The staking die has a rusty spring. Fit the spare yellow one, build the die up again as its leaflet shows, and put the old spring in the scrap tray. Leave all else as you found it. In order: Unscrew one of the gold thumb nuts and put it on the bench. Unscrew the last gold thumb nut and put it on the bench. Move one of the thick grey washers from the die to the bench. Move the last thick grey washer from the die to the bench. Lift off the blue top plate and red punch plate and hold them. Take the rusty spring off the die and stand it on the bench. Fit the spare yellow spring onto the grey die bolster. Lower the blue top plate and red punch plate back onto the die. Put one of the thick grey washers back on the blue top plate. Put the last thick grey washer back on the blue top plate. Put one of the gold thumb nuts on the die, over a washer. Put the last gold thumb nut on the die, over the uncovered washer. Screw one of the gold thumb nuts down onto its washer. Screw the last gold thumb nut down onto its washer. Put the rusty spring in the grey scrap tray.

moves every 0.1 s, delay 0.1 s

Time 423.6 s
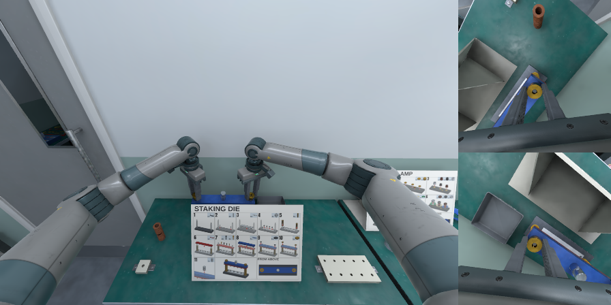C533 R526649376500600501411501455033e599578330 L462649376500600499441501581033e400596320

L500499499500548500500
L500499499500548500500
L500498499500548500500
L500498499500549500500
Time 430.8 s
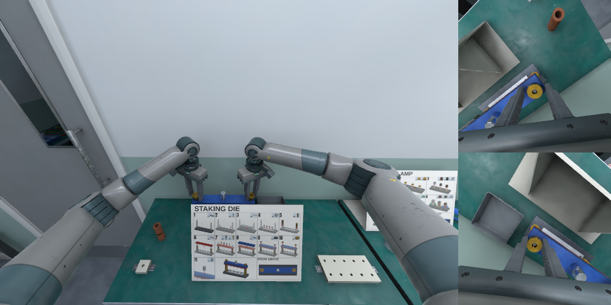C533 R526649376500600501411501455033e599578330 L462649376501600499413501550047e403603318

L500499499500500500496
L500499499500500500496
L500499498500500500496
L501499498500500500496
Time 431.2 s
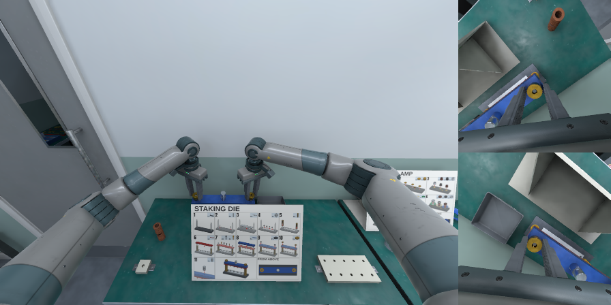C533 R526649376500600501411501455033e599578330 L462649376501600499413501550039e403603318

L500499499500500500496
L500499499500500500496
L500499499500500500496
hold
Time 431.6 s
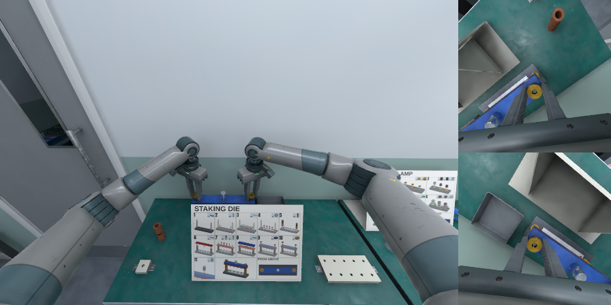C533 R526649376500600501411501455033e599578330 L462649376501600499413501550034e403603318

L501499499501500500496
hold
hold
L501499499500500500500
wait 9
L500499499
hold
hold
hold
hold
L500499499500505500500
L500499499500520500500
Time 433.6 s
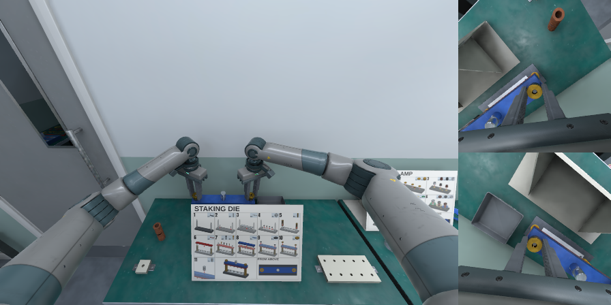C533 R526649376500600501411501455033e599578330 L462649376501600499413501550033e403603318

L500499499500535500500
L500498499500544500500
L500498499500547500500
L500498499500548500500
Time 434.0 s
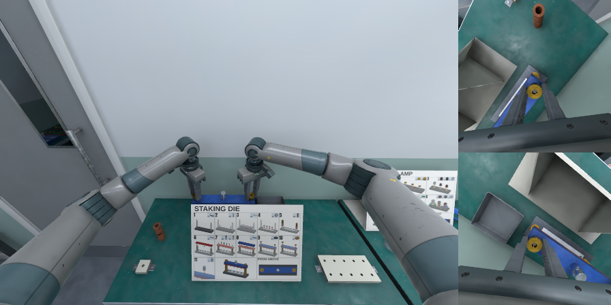C533 R526649376500600501411501455033e599578330 L462649376500600499435501576033e401601319

L501498499500549500500
L501498499500549500500
L501498499500549500500
L501498499500548500500
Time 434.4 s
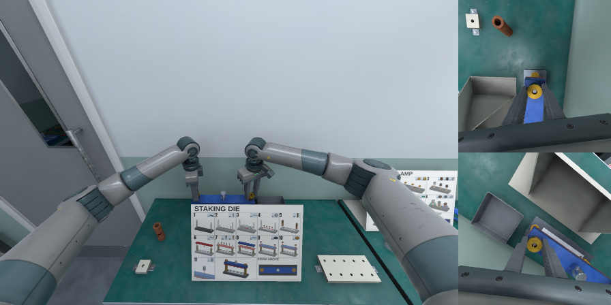C533 R526649376500600501411501455033e599578330 L462649376500600499497501600033e400596320

L501498499500548500500
L501498499500548500500
L501498499500549500500
L501498499500549500500
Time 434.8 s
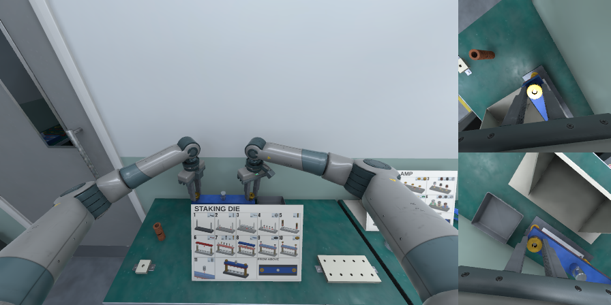C533 R526649376500600501411501455033e599578330 L462649376499600499547501588033e399594321

L501498499500549500500
L501498499500548500500
L501498499500548500500
L501498499500548500500
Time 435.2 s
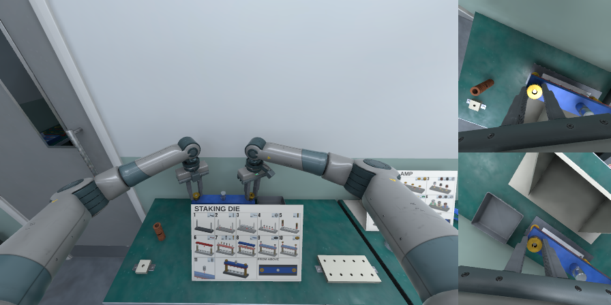C533 R526649376500600501411501455033e599578330 L462649376499600500592501539033e398590321

L501498499500548500500
L501498498500549500500
L500498498500549500500
L500498498500544500500
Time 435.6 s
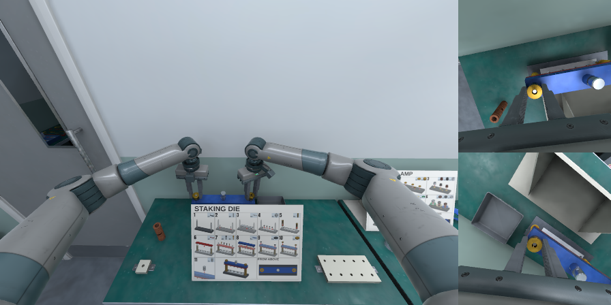C533 R526649376500600501411501455033e599578330 L462649376499600500598501481033e397588321

L500498498500528500500
L500498498500513500500
hold
hold
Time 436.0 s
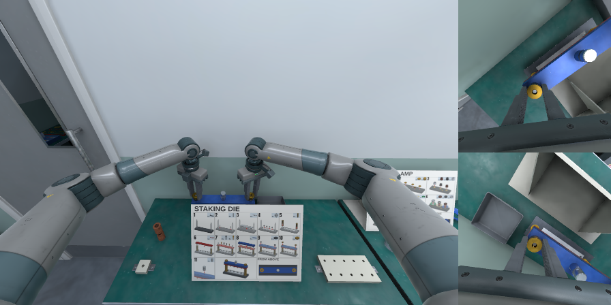C533 R526649375500600501411501455033e599578330 L462649376499600501587501450033e396587321

hold
L500499499500500500518
hold
R502502497 L500499499
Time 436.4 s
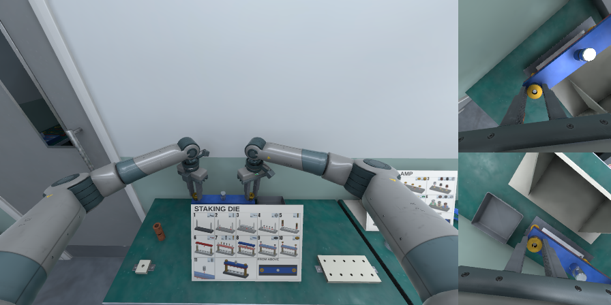C533 R526649375500600501411501455033e599578330 L462649376499600501586501450051e396587321

hold
hold
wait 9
L501499499500496500500
L501499499500484500500
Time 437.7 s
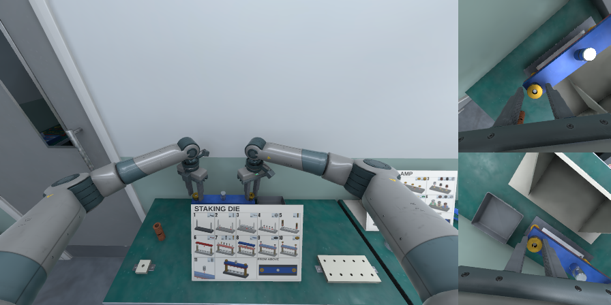C533 R526649376500600501411501455033e599578330 L462649376499600501587501451051e396587321

L501499499500473500500
L500499498500466500500
L500499498500463500500
L500499498500462501500
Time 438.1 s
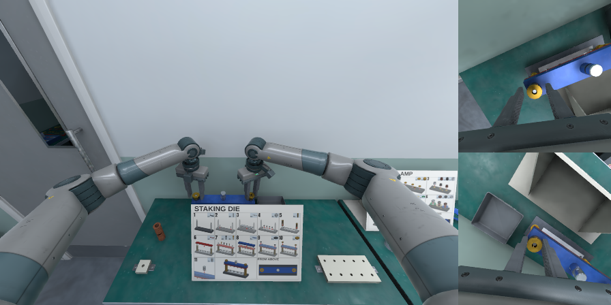C533 R526649376500600501411501455033e599578330 L462649376500600500599500486051e397589321

L500499499500462501500
L500499499501463500500
L500499499501463500500
L500499498500463500500
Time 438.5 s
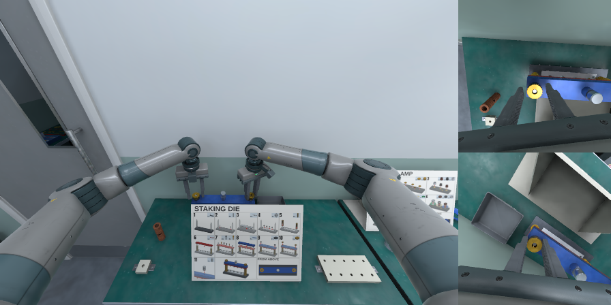C533 R526649376500600501411501455033e599578330 L462649376499600500596501527051e398590321

L500499499500462500500
L500499499500462500500
L501499499500463500500
L501499499500463500500
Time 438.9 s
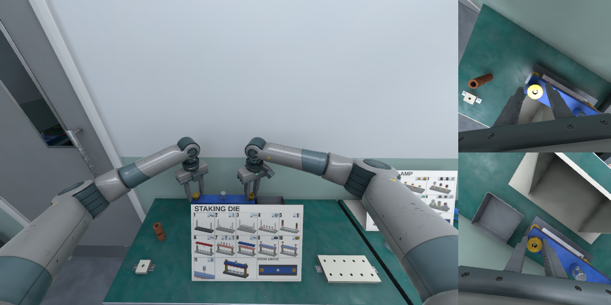C533 R526649376500600501411501455033e599578330 L462649376499600500570501571051e399594320

L501499499500463501500
L501499499500462501500
L501499498500463500500
L501499498500463500500
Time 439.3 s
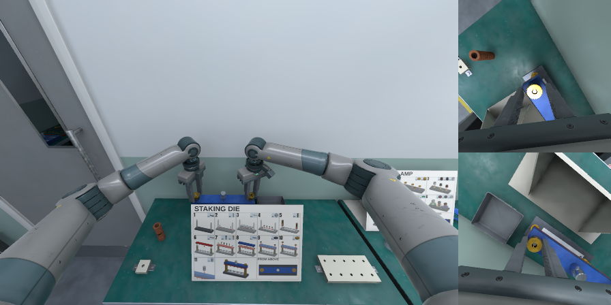C533 R526649376500600501411501455033e599578330 L462649376499600499536501593051e400596320

L500499499500463500500
L500499499500462500500
L500499499500462500500
L501499498500462500500
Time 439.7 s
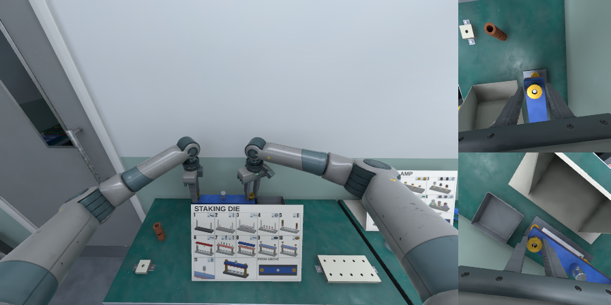C533 R526649376500600501411501455033e599578330 L462649376500600499490501600051e401599319

L501499499500463501500
L501499499500463501500
L501499499500463500500
L500499499500462500500
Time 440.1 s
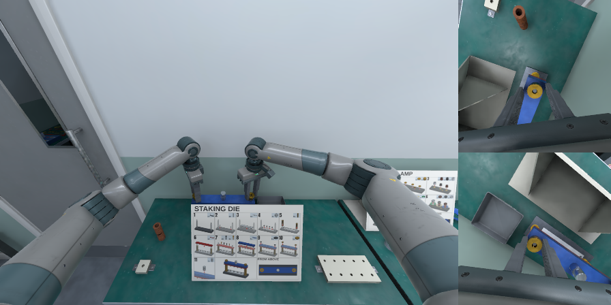C533 R526649376500600501411501455033e599578330 L462649376500600499447501585051e403602319

L500499499500463500500
L501499499500467500500
L501499499500478500500
L501499499
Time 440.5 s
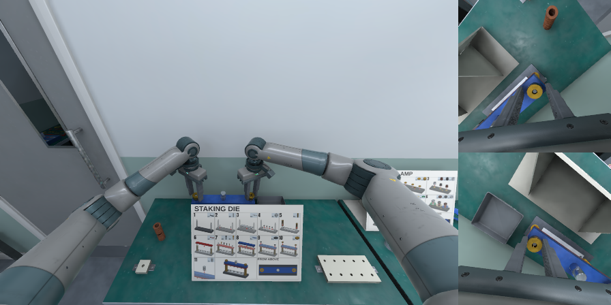C533 R526649376500600501411501455033e599578330 L462649376501600499415501552051e405606318

hold
hold
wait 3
L500499499500500500496
hold
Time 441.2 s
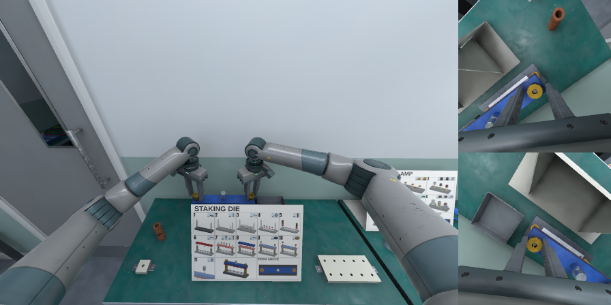C533 R526649376500600501411501455033e599578330 L462649376501600499414501550049e405606318

L500498499500500500496
hold
L501499499500500500496
hold
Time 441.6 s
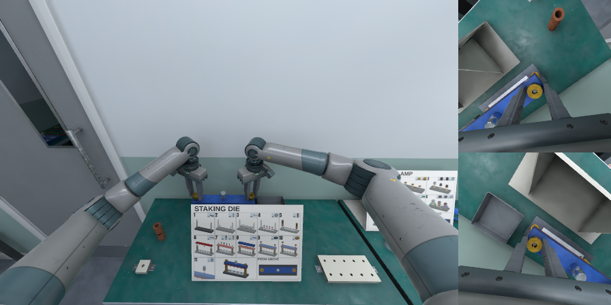C533 R526649376500600501411501455033e599578330 L462649376501600499414501550039e405606318

L501499498500500500496
L500499498
L500499498500500500496
hold
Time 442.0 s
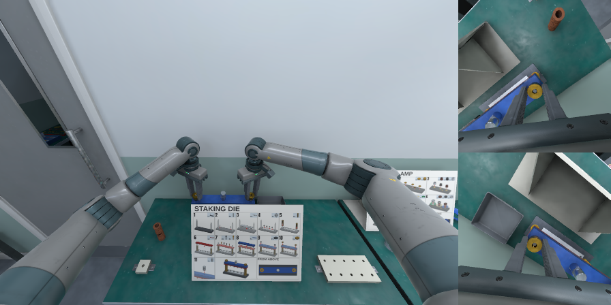C533 R526649376500600501411501455033e599578330 L462649376501600499413501550034e405606318

L501499498500500500496
L501499499
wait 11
L500499499
hold
hold
hold
hold
hold
L500499499500505500500
L500499499500520500500
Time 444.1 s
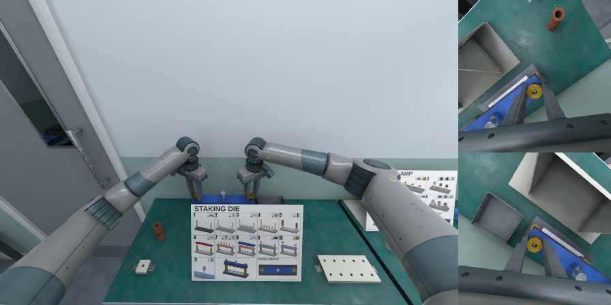C533 R526649376500600501411501455033e599578330 L462649376501600499413501550033e405606318

L500499499500535500500
L500499499500545500500
L500499499500548500500
L500499499500548500500
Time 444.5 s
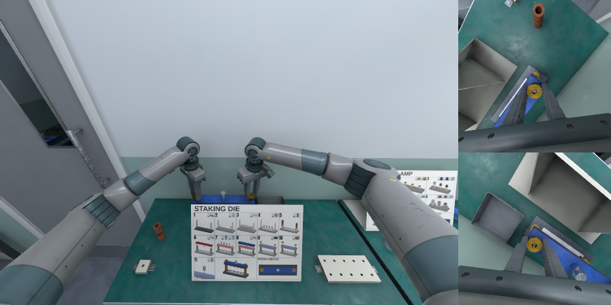C533 R526649376500600501411501455033e599578330 L462649376500600498436501577033e403603319

L500499499501548500500
L500499499500548500500
L500499499500548500500
L500499499500548500500
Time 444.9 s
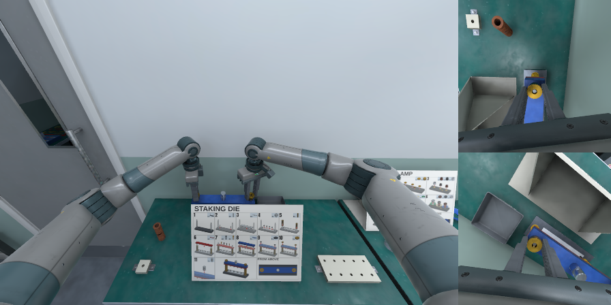C533 R526649376500600501411501455033e599578330 L462649376500600499497501600033e401598320

L500499499500549500500
L500498499500549500500
L500498499500548500500
L500498499500548500500
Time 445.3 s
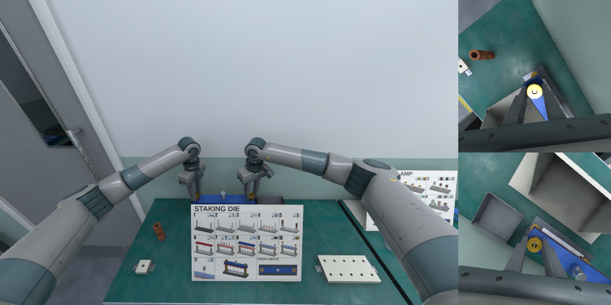C533 R526649376500600501411501455033e599578330 L462649376499600499554501584033e400595320

L501498499500548500500
L501498499500549500500
L501498499500549500500
L501498499500549500500
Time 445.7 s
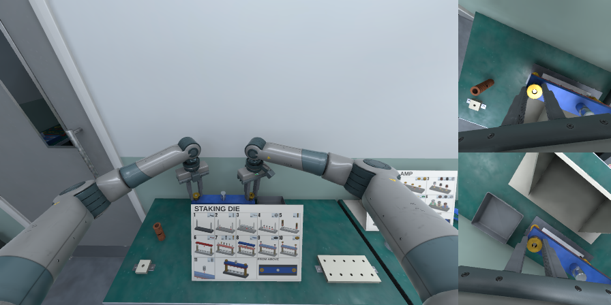C533 R526649376500600501411501455033e599578330 L462649376499600500592501539033e398592321

L500498499500548500500
L500498499500548500500
L500498499500548500500
L500498499500544500500
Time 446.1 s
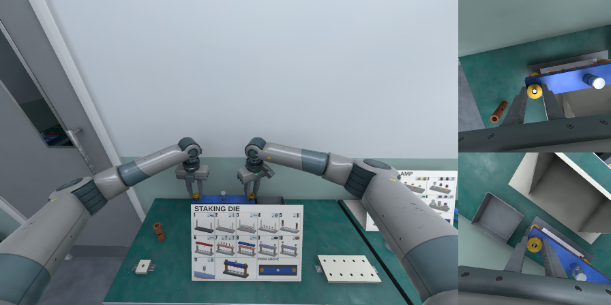C533 R526649376500600501411501455033e599578330 L462649376499600501599501488033e398590321

L500498499500529500500
hold
hold
hold
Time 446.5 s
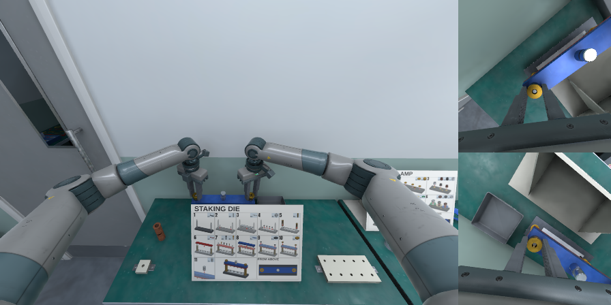C533 R526649375500600501411501455033e599578330 L462649376499600501587501450033e397588321

L500499499500500500518
hold
hold
hold
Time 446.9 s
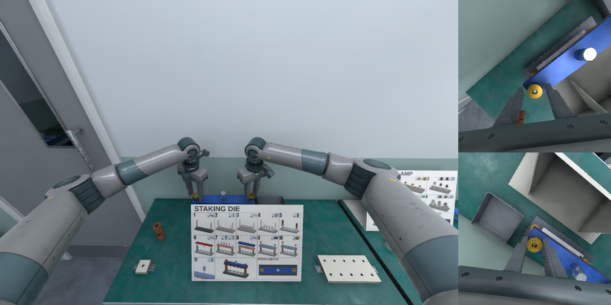C533 R526649375500600501411501455033e599578330 L462649376499600501586501450051e397588321

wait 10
L501499499500496500500
L501499499500485500500
L501499499500473500500
L500499499500465500500
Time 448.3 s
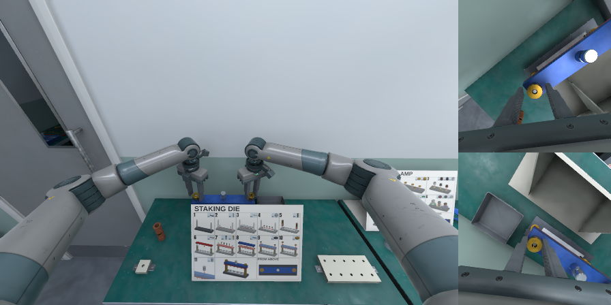C533 R526649376500600501411501455033e599578330 L462649376499600501589501455051e397588321

L500499499500463500500
L500499498500462500500
L500499498500463501500
L501499498500463501500
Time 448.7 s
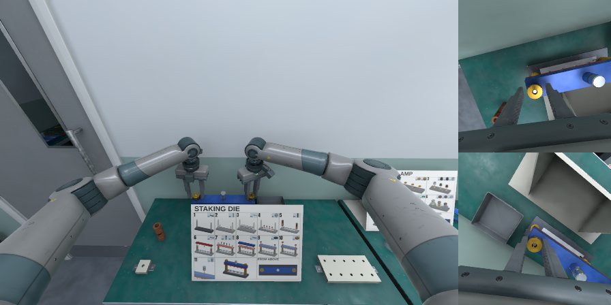C533 R526649376500600501411501455033e599578330 L462649376499600500600501498051e398591321

L501498499501463500500
L501499499501462500500
L501499499500462500500
L501499499500463500500
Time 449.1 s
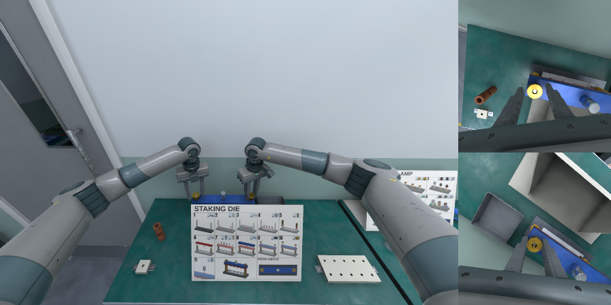C533 R526649375500600501411501455033e599578330 L462649376499600500590501543051e399593320

L500499499500463500500
L500499499500463501500
L500499499500462501500
L501499499500462500500
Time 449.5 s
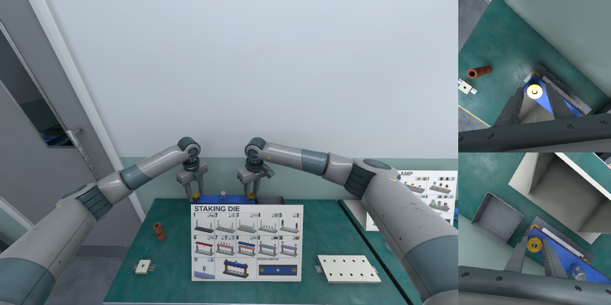C533 R526649376500600501411501455033e599578330 L462649376499600499562501579051e400596320

L500499498500462500500
L500499498500463500500
L501499498500463500500
L501499499500463500500
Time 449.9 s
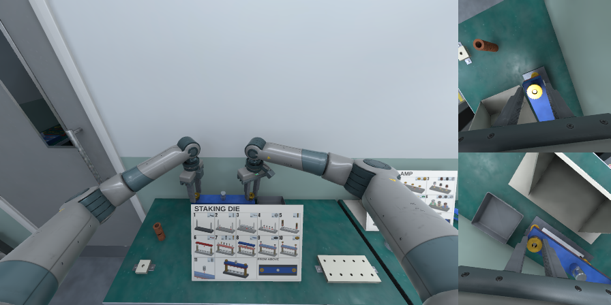C533 R526649376500600501411501455033e599578330 L462649376499600499519502598051e401599320

L501499499500463500500
L501499499500463500500
L501500499500462501500
L500499499500462501500
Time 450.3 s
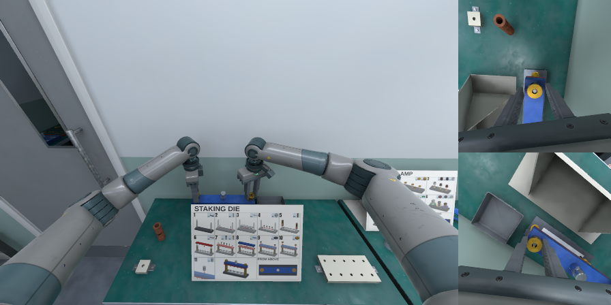C533 R526649376500600501411501455033e599578330 L462649376500600498474502596051e403602319

L500499499500463500500
L500499499500463500500
L501499499500463500500
L501499499500466500500
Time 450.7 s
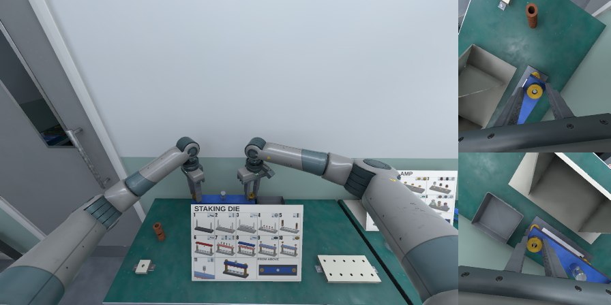C533 R526649376500600501411501455033e599578330 L462649376501600498433502574051e405606318

L500499499500478500500
hold
hold
hold
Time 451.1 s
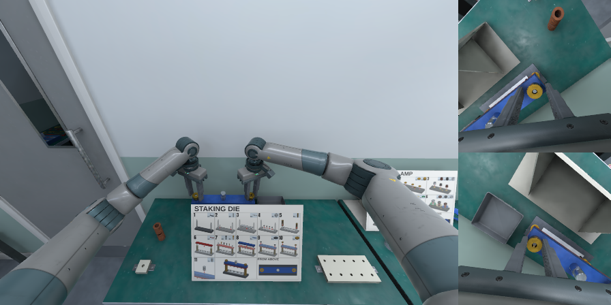C533 R526649376500600501411501455033e599578330 L462649376501600499414502550051e406608317

L501499498
hold
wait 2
L500499499500500500496
hold
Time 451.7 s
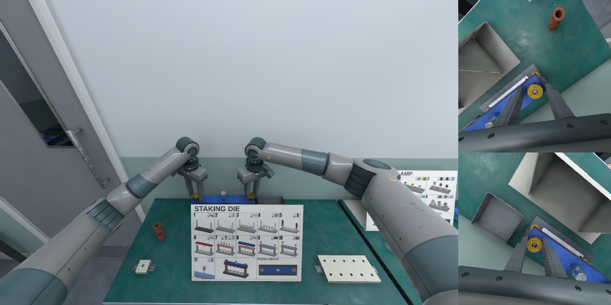C533 R526649376500600501411501455033e599578330 L462649375501600499414502551051e406608317

L500499499500500500496
hold
L500499499500500500496
hold
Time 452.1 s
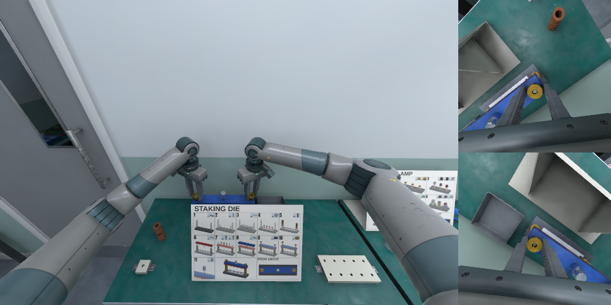C533 R526649376500600501411501455033e599578330 L462649376501600498414502551040e406608317

L500499499500500500496
hold
L501499499500500500496
hold
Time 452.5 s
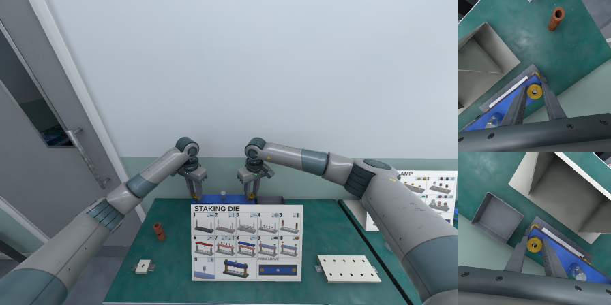C533 R526649376500600501411501455033e599578330 L462649376501600498414502551034e406608317

L501499499500500500496
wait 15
L500498498
hold
hold
hold
L501498499500511500500
L501498499500528500500
